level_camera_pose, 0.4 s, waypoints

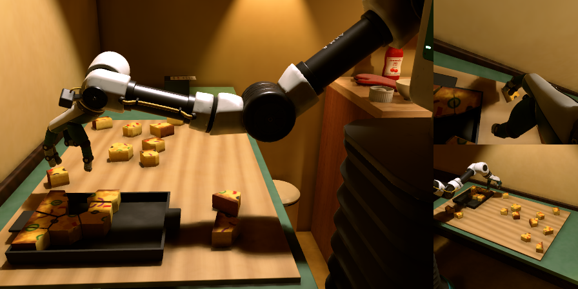R -309 343 784, 0 100 0, -94 0 35, 69, tips 15 5 124, 24 88 125, 7 88 125, -10 40 66, -21 39 60. Base. Camera 439, 0 36 93, 100 -1 0
R423586446500600500406500535069t500500500i500500500m500500500r500500500l500500500 B500500500

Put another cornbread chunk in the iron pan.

R424586454500600500414500551069l499500499
